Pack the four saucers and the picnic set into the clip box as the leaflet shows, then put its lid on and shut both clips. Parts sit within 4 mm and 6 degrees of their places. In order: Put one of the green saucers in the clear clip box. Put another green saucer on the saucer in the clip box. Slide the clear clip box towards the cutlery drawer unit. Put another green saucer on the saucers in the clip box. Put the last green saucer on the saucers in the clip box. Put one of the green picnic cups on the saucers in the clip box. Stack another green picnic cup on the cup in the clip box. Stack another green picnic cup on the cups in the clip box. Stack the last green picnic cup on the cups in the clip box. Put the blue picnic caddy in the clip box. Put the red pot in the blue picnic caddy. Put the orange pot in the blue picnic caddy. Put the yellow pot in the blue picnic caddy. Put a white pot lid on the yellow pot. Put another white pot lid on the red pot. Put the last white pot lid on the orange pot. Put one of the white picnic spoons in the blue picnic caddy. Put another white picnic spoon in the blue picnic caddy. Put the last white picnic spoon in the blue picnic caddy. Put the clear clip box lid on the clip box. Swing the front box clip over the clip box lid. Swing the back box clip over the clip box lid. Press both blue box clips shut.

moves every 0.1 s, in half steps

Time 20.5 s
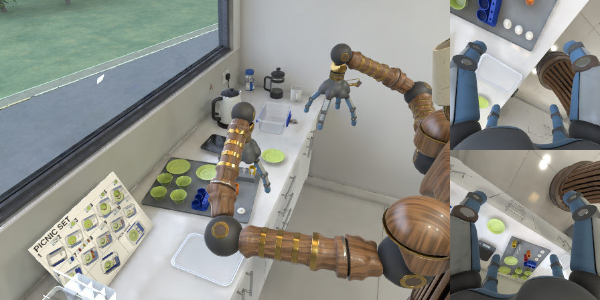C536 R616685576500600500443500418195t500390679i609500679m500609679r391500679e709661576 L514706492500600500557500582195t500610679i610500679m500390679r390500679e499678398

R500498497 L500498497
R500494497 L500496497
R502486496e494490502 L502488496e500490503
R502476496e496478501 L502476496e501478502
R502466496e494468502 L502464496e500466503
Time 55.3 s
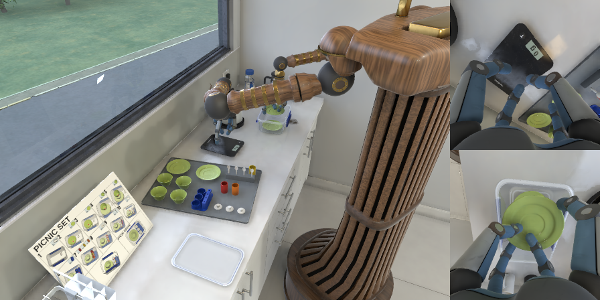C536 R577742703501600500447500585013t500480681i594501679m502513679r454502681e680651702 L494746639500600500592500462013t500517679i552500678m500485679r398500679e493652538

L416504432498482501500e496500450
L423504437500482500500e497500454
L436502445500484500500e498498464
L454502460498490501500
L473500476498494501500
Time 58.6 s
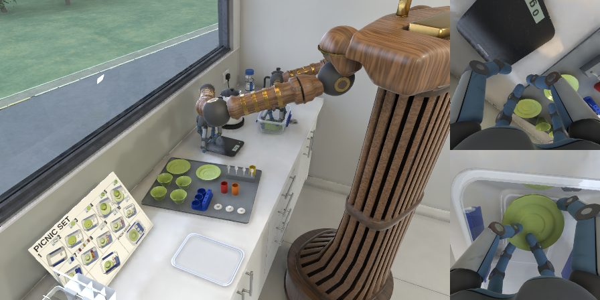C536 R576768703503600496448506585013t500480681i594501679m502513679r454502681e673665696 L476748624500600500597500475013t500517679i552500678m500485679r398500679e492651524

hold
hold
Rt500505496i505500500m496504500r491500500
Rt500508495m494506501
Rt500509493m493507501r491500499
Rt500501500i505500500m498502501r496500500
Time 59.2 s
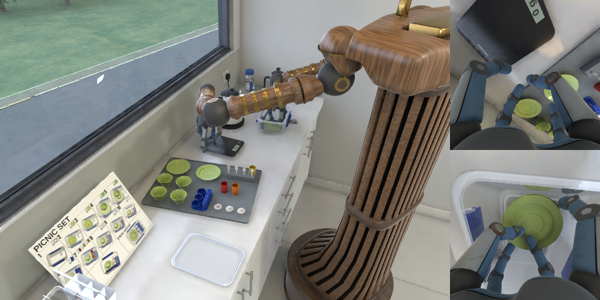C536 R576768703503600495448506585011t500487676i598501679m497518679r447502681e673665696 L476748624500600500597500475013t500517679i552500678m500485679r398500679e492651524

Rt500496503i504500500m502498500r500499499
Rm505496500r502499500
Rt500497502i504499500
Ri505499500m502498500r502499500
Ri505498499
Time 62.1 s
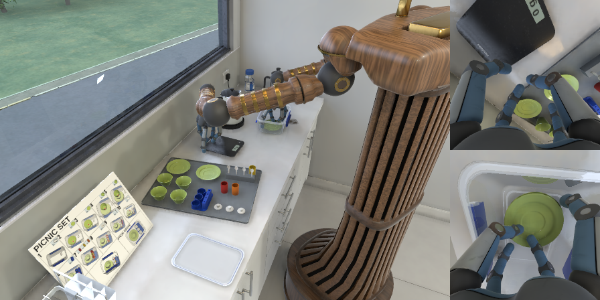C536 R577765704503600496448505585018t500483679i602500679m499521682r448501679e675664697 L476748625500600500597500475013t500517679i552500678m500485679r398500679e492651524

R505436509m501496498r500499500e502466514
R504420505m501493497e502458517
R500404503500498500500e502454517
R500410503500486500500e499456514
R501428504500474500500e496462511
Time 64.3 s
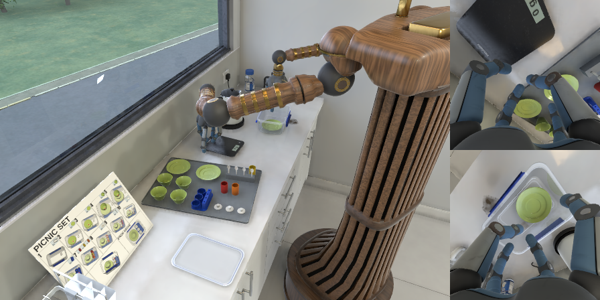C536 R575735710500600500405500532014t500482679i603500679m500516680r447500679e678645704 L476747624500600500597500475013t500517679i552500678m500485679r398500679e492651524

Rt500437507i528500489m500569506r434500494
Rt500429496i528500486m500579495r427500479
Rt500451493i520500488m500556491r448500476
Rt500469491i512500492m500531491
Ri509500493r488500491
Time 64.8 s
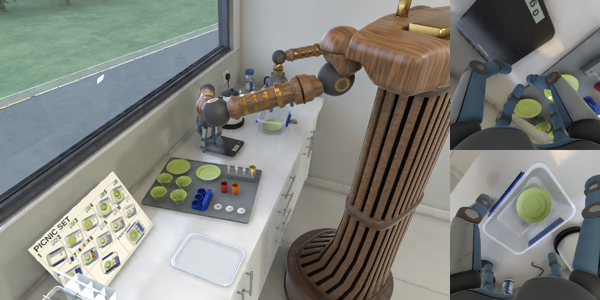C536 R575735710500600500405500532191t500395681i640500662m500606680r359500662e678645704 L476747624500600500597500475013t500517679i552500678m500485679r398500679e492651524

Ri506500495
hold
Rt500494498m500507497
Rt500487493m500513494
Rt500491494
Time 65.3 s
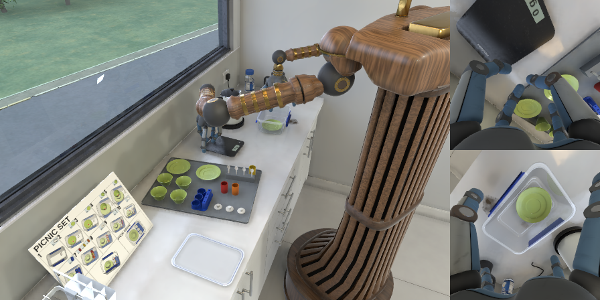C536 R575735710500600500405500532195t500383676i646500658m500615676r354500657e678645704 L476747624500600500597500475013t500517679i552500678m500485679r398500679e492651524

hold
hold
hold
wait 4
R500512500e486502496
R500530500500502500500
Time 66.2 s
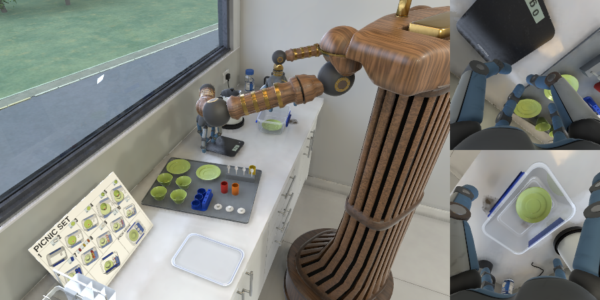C536 R575736710500600500405500532195t500378672i646500658m500622673r354500657e678645704 L476747624500600500597500475013t500517679i552500678m500485679r398500679e492651524

R501548502
R503558503500502500500
R503554503
R504548499501502502500e486524491
R504542499
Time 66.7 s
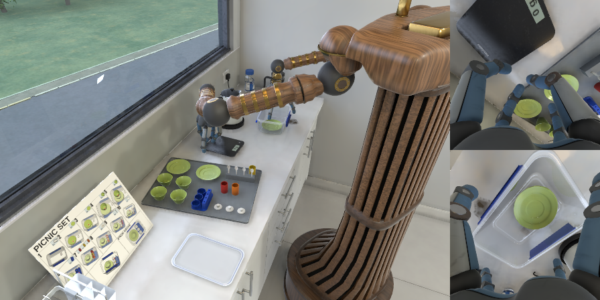C536 R575750711501600500406501534195t500378672i646500658m500622673r354500657e676653701 L476748625500600500597500475013t500517679i552500678m500485679r398500679e492651524

R504538499
R502530499
R502520499
hold
hold
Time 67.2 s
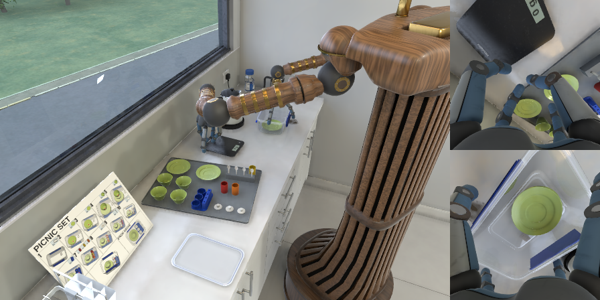C536 R575758710500600500406500534195t500378672i647500657m500622673r354500657e675657699 L476748624500600500597500475013t500517679i552500678m500485679r398500679e492651524

hold
Rt500519507m500482506
Rt500525507m500477506
R503500500t500522505m500478505
Rt500512501m500485501
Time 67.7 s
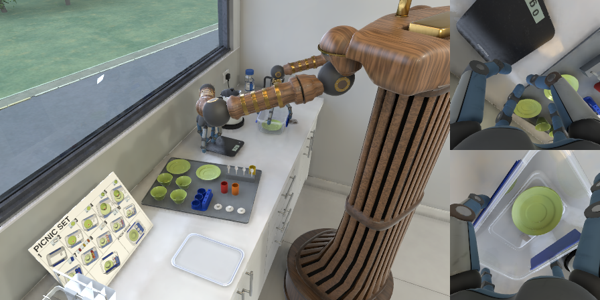C536 R575758711500600500406500534183t500399679i647500657m500602678r354500657e675657700 L476747624500600500597500475013t500517679i552500678m500485679r398500679e492651524

Rt500499502i498500501m500495502r501500501
Rt500507503i494500505m500483504r504500504
Rt500516504i493500506m500472505r507500506
Rt500520503i492500506m500469504r509500507
Rt500522503i492500506m501467503r511500508
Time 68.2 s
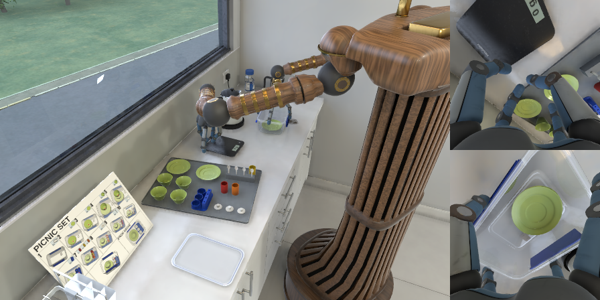C536 R575757711500600501406500534180t500400680i645500658m500599679r358500661e675657700 L476747624500600500597500475013t500517679i552500678m500485679r398500679e492651524

Rr511500509
Rt500521502m499467502r512500509
hold
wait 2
R503500479r512499509
R500500457
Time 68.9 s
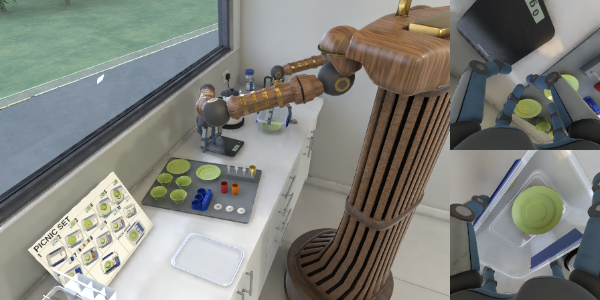C536 R575757710501600501406500534180t500400679i646499657m501599679r359501662e675656700 L476748625500600500597500475013t500517679i552500678m500485679r398500679e492651524

R498500440497502500500e490508495
R496500432497504500500e490506495
R496500426496504501500e489510494
R496500426e489510494
R498500428497502500500m497467503
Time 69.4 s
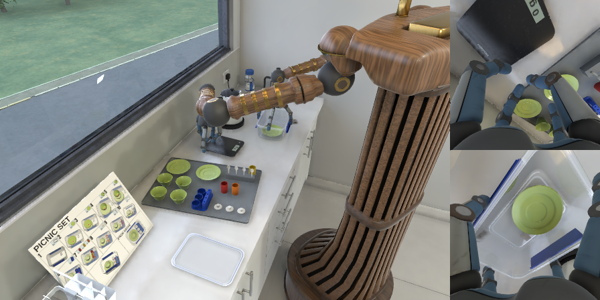C536 R573757692501600501407500537180t500400679i646499657m501599679r359500662e673658699 L476747624500600500597500475013t500517679i552500678m500485679r398500679e492651524

R496500429497504500500
R496500429496504501500
R498500428496504501500
R498500428
R496500429496502501500e481510490
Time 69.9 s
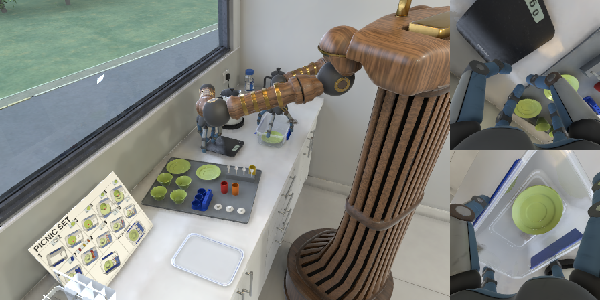C536 R572757673501600502408500540180t500400679i646499657m501599679r359500662e670661697 L476747624500600500597500475013t500517679i552500678m500485679r398500679e492651524

R497500430496504501500
R499498429
R499498429496502501500
R496500429496504501500
R496500429e473514484
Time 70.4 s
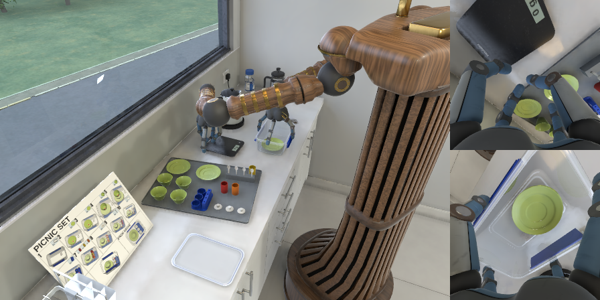C536 R570757654501600501410500543180t500400679i645499657m501599679r359500662e664664693 L476748624500600500597500475013t500517679i552500678m500485679r398500679e492651524

R497500433496502501500e474510486
R498500449496502501500
R499500469
R501500486
R502498493
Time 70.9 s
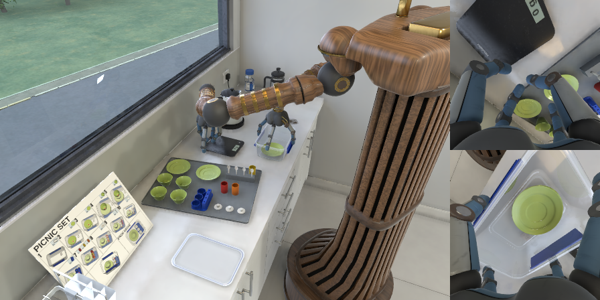C536 R569757642501600501410500544180t500400679i645499657m501599679r359500662e659666691 L476748624500600500597500475013t500517679i552500678m500485679r398500679e492651524

Rt501521503m496467503r512500509
R503500497
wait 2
Rt500511502i496500503m498484503r506500505
Rt500499500i500499500m500499500r499500500
Ri500500501m500501500
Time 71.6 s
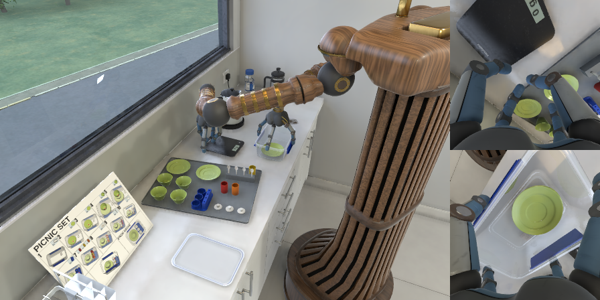C536 R569757642501600501410500544182t500399679i646499657m500600679r358500662e659666690 L476748624500600500597500475013t500517679i552500678m500485679r398500679e492651524

Rt500499500i500500501m500501500r501500501
Rt500499500i499500501m500501500r502500502
Rt500498500i497500502m500502500
Rt500492500i499500500m500508501r499500499
Rt500494500i500501500m500507500r498500498
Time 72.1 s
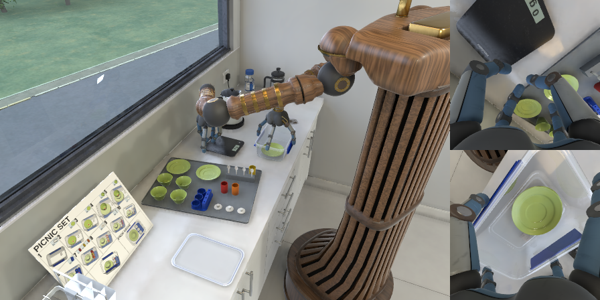C536 R569757642500600500410501544192t500394679i646499657m500606679r357500661e659666691 L476747624500600500597500475013t500517679i552500678m500485679r398500679e492651524

Ri498501502
Ri500501501r497500497
Ri498500502
Ri499500501
hold
hold
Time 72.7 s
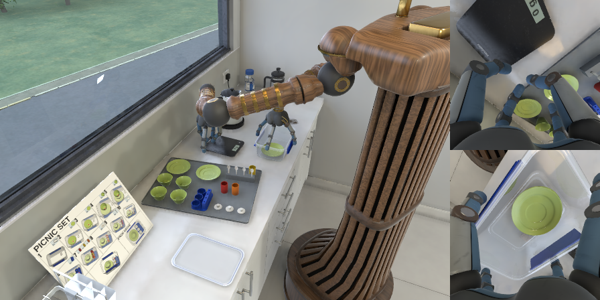C536 R569757642500600499410501544195t500390679i646500657m500610679r354500657e659666691 L476747624500600500597500475013t500517679i552500678m500485679r398500679e492651524

R503492500
R503480500
R503472500498502501500
R502470499
R503462500
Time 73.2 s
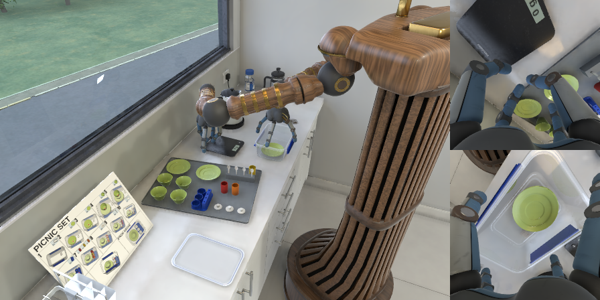C536 R569752642500600499411500545195t500390679i646500658m500610679r354500657e660665692 L476747625500600500597500475013t500517679i552500678m500485679r398500679e492651524

R503452500e491474508
R503446497e494470511
R503442497e495472510
R504448499e495478507
R503464500e495484504
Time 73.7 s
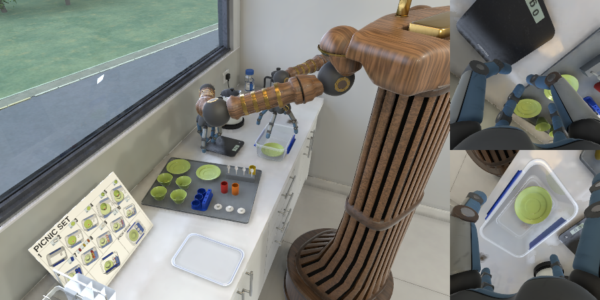C536 R569738642500600499411500545195t500390679i646500658m500610679r354500657e660658695 L476747624500600500597500475013t500517679i552500678m500485679r398500679e492651524

R503480500
R502490499
hold
hold
hold
L492500491500506500500
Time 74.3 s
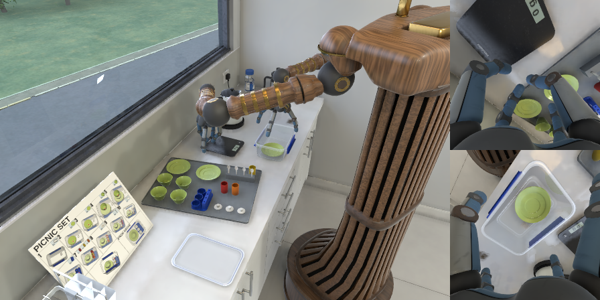C536 R569736642500600499411501545195t500390679i646500658m500610679r354500657e659657695 L476748624500600500597500475013t500517679i552500678m500485679r398500679e492651524

L478502484500512500500
L462506472501520502500
L450508464501528502500
L443510460500532500500e499496487
L442512458500534500500e498492491
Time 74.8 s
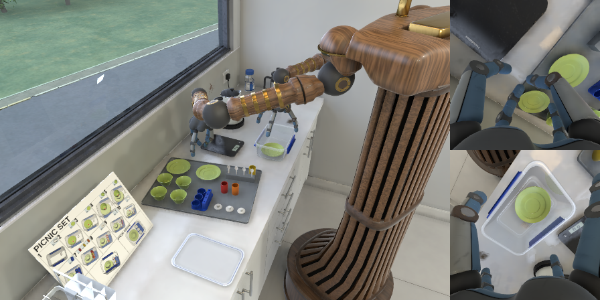C536 R569736641500600499411501545195t500390679i646500658m500610679r354500657e659657695 L464750617500600500589500455013t500517679i552501678m500485679r398500679e492651519

L440510457500534500500e499496493
L440510457500534500500e500500494
L439510455501534502500e500500494
L439510455501534502500
L446510460498530501500
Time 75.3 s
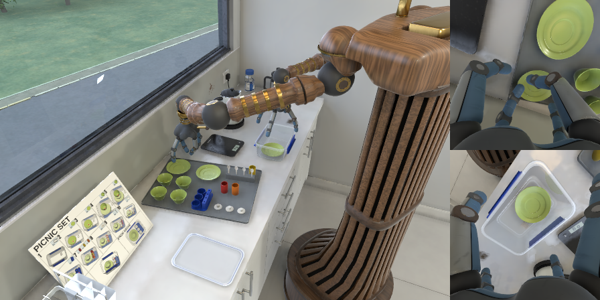C536 R569736642500600499411500545195t500390679i646500658m500610679r354500657e659657695 L447754605500600501570500429013t500517679i552501678m500485679r398500679e492650515

L457510469498526501500
L470504481500518503500
L482500489501510502500
L495498494
L499498496
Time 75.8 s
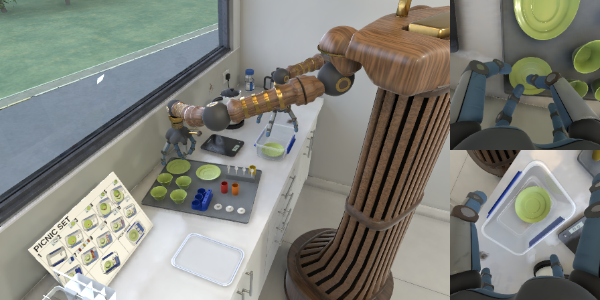C536 R569736642500600499411501545195t500390679i646500658m500610679r354500657e660657695 L439756600501600501559500419013t500517679i552501678m500485679r398500679e493651515

hold
L503496500498500501500
hold
hold
Li506499500r497500500
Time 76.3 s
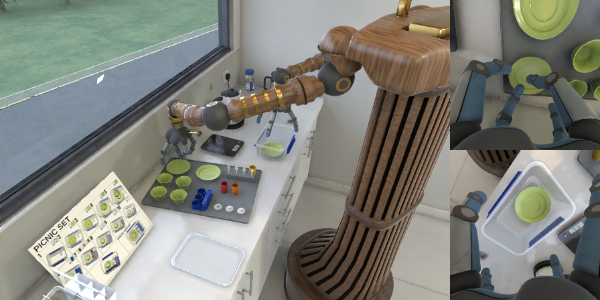C536 R569736642500600499411501545195t500390679i646500658m500610679r354500657e659657695 L439756600500600500559500419013t500517679i552501678m500485679r398500679e492651516

hold
hold
Lr498500500
Lr498500500
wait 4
L503516500
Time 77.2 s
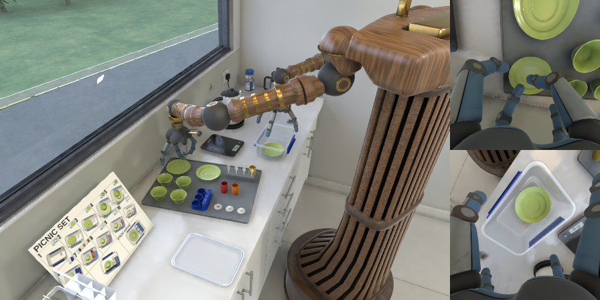C536 R569736642500600499411501545195t500390679i646500658m500610679r354500657e659657695 L439756600500600500559500419013t500517679i558500679m500485679r393500679e492651516

L503538503e506520524
L504554505500502500500e506528534
L503558503e511534533
L504546502
L504528499
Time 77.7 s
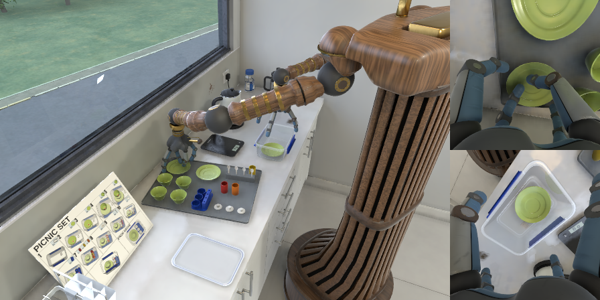C536 R569736642500600499411501545195t500390679i646500658m500610679r354500657e659657695 L439769601501600500558500418013t500517679i558500679m500485679r393500679e494658521

L504512499
hold
hold
Lt500501501
Li491500501m500499501r503500500
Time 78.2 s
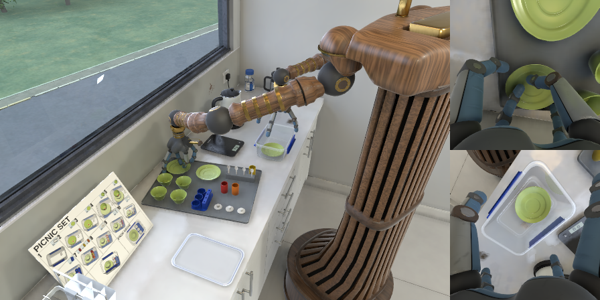C536 R569736642500600499411501545195t500390679i646500658m500610679r354500657e659657695 L439770601500600500558500418012t500517679i557500679m500486679r393500679e495659522

Li493500501m499498501r504500500
Lt500502501i492500501r505500500
Lt500502502i491500500m499497502r505500501
Lt500503502i490500500r506500501
Li491500499r506500500
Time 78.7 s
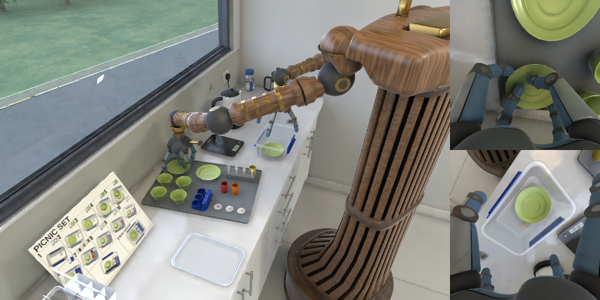C536 R569736642500600499411501545195t500390679i646500658m500610679r354500657e659657695 L439770601500600500558500418012t500517679i545500680m499485679r401500680e495658522

Lt500504501i490501499
hold
Lt500500499i491501497m502500499r507500500
Li489500496m503499499r509499501
Li487500496m504499499r512499502
Li486500495m503498500r515499502
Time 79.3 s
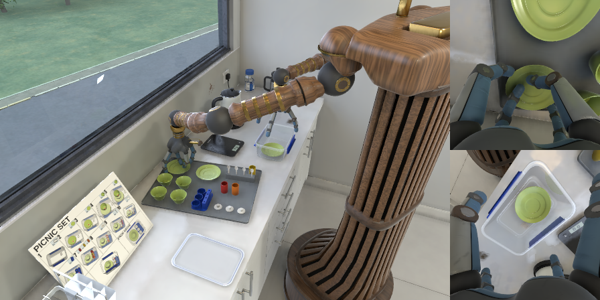C536 R569736642500600499411501545195t500390679i646500658m500610679r354500657e659657695 L439771601500600500558500419011t500517678i543500680m501486678r403499678e495659522

Lt500500501m502497502r516500503
R505498503 L503496497t500501502i486500495m501497503r516501502
R518500514500504500500 L504478499
R534502529500510500500 L507458502501498502500
R554506549500516500500e563504520 L522434510501490502500t500502500i493500498m498498501r509502501e489468488
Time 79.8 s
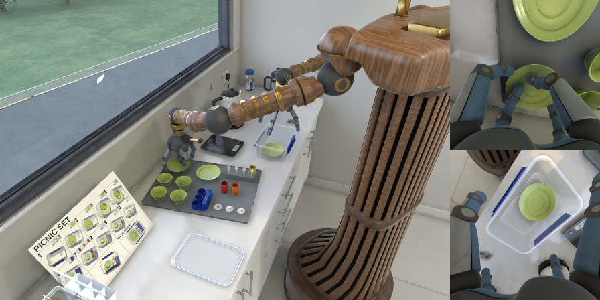C536 R573737646500600499413501549195t500390679i646500658m500610679r354500657e664657696 L440765601500600501559501420010t500516679i544500680m501486679r404499679e494657519

R570506564500518500500e581502522 L541420517500482500500t500503500i490500496m497497501r511502501e488460486
R579506572500522500500e594502522 L550422523500478500500t500504500i487501496m496496502r513502502e489464491
R582508575499524498500e598502518 L550434523500478500500t500504500i485501495m496495502r516501502
R580508576499524498500e596500512 L538454519499484498500m498494502r516499502
R580508576500522500500e593498506 L523472511499490498500t500502502m500494503r516498502
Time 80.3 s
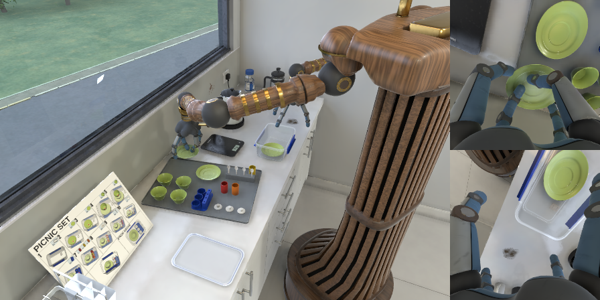C536 R594739666499600498425501567195t500390679i646500658m500610679r354500657e690658701 L451749607499600500572501431015t500519678i544501680m498485679r404501678e492647514

R580510576502522499500e592498502 L511486506
R580508576500524497500e589496499 L504494502
R582508575500524497500e588496494
R582508575502524499500e584496490
R582508575500524500500e582494487
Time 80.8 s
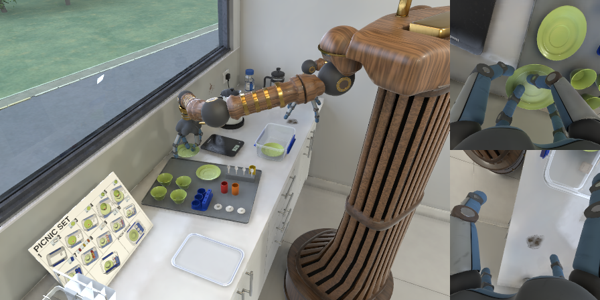C536 R616742687499600498442501582195t500390679i646500658m500610679r354500657e717657700 L451748607499600500573501432014t500518679i544501681m498484679r404500678e491646515

R581508577500522500500
R581510577502522499500
R581510577502524499500e564494481
R580508576500524500500e558492481
R580508576499524498500e552494481
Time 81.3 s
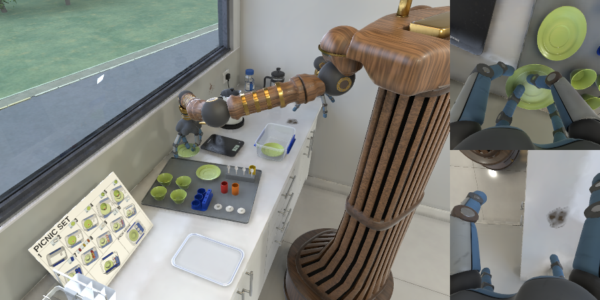C536 R637744708499600498461502592195t500390679i646500658m500610679r354500657e738655695 L451748607499600500573500432014t500518679i544501681m498484679r404500678e491647515

R580508576502524499500e547496480
R577508576502522499500e542496481
R573506571502522499500e534496484
R564504561502520499500e526496488
R547504541500514500500e515498492
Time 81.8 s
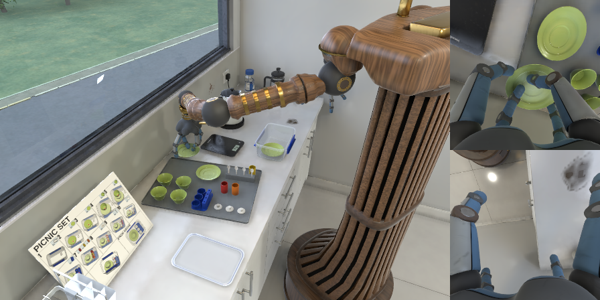C536 R656746727500600498481502598195t500390679i646500658m500610679r354500657e750654689 L451748607499600500573500432014t500518679i544501681m498484679r404500678e491647515

R530502525500508500500
R515500511
R504500502
hold
hold
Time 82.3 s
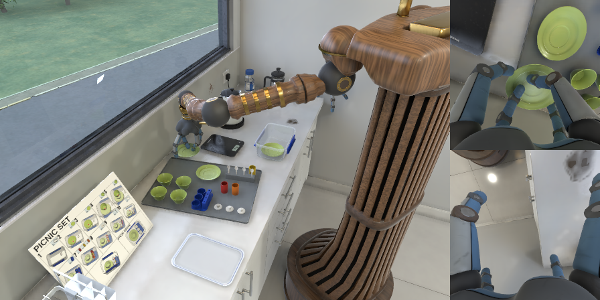C536 R658747730500600498483502598195t500390679i646500658m500610679r354500657e752654688 L451748607499600500573500432014t500518679i544501681m498484679r404500678e491647515

hold
hold
hold
R500498497
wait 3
B498503500
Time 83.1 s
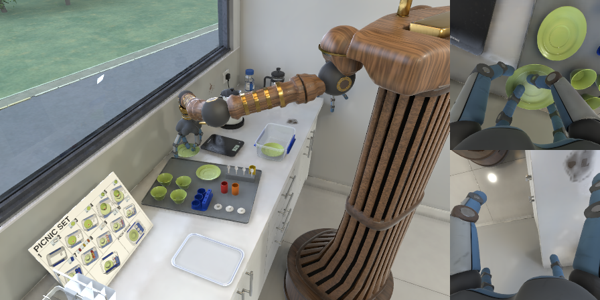C536 R658747729500600498483502598195t500390679i646500658m500610679r354500657e752654688 L451748607499600500573500432014t500518679i544501681m498484679r404500678e491646515

B493512500
L502498496 B486524501
R498494491 B480535501
L495500486502498499500 B475544501
B471550502
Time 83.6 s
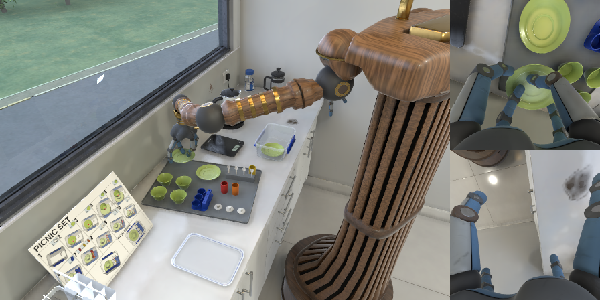C536 R651747715499600498483502598195t500390679i646500658m500610679r354500657e745654673 L445748592499600500573500432014t500518679i544501681m498484679r404499678e485646499

B469552502
B470550501
B473546501
B478539501
B484529501
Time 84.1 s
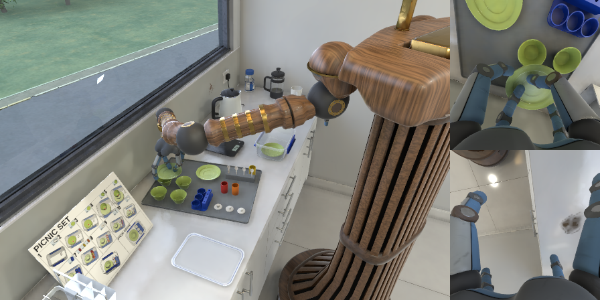C536 R638746686500600498482502598195t500390679i646500658m500610679r354500657e732654647 L432748562500600500574500433014t500518679i544501681m498484679r404499678e473647471

B490516501
hold
hold
hold
hold
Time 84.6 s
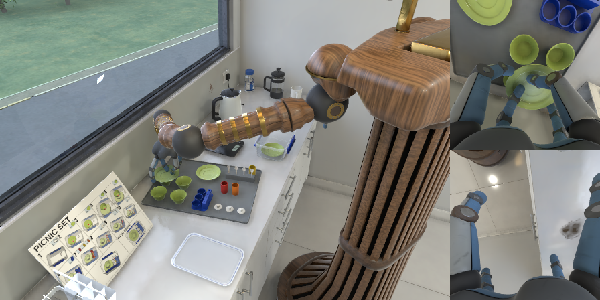C536 R636747683500600498482502598195t500390679i646500658m500610679r354500657e730654642 L430748559500600500574500433014t500518679i544501681m498484679r404499678e471647467

hold
hold
hold
hold
hold
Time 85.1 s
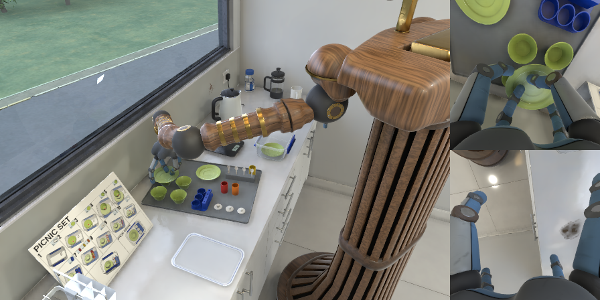C536 R636747682500600498482502598195t500390679i646500658m500610679r354500657e730654642 L430748558500600500574500433014t500518679i544501681m498484679r404499678e471647466

L518488508
L536476516500502500500
L559468528500506500500
L577468539500506500500e494486521
L589476547500506500500e494486529
